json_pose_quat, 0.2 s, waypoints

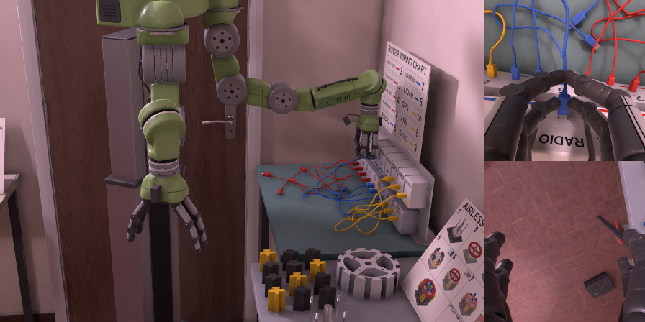R 297 -617 297, 0 0 -100, 100 7 0, 126, tips 18 -74 147, 18 74 147, -18 74 147, -18 -74 147. L 538 393 162, -1 -5 -100, -50 87 -4, 0, tips 18 5 145, 18 -5 145, -18 -11 146, -18 12 146. Base. Camera 847 -1629 918, -33 87 -37, 93 36 1
{"right": {"position": [0.297, -0.617, 0.297], "rotation": [0.001, -0.682, -0.732, 0.000], "gripper": 0.126, "thumb": [0.018, -0.074, 0.147], "index": [0.018, 0.074, 0.147], "middle": [-0.018, 0.074, 0.147], "ring": [-0.018, -0.074, 0.147]}, "left": {"position": [0.538, 0.393, 0.162], "rotation": [0.012, 0.256, -0.966, 0.022], "gripper": 0.000, "thumb": [0.018, 0.005, 0.145], "index": [0.018, -0.005, 0.145], "middle": [-0.018, -0.011, 0.146], "ring": [-0.018, 0.012, 0.146]}, "base": [0.000, 0.000, 0.000]}

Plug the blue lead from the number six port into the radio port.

{"right": {"position": [0.297, -0.618, 0.297], "rotation": [0.000, -0.679, -0.734, 0.001]}, "left": {"position": [0.541, 0.394, 0.163], "rotation": [0.011, 0.257, -0.966, 0.021], "thumb": [0.018, -0.021, 0.128], "index": [0.018, 0.032, 0.117], "middle": [-0.018, 0.030, 0.117], "ring": [-0.018, -0.030, 0.117]}}
